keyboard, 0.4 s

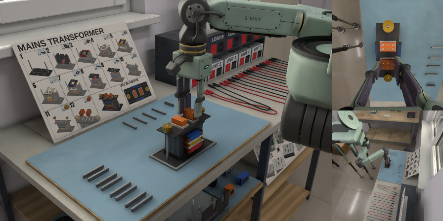R 63 380 790, 0 100 0, -74 0 67, 33. Base. Camera 512, 0 44 90, 100 0 0

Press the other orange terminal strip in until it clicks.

> a1 f6 s1 x33
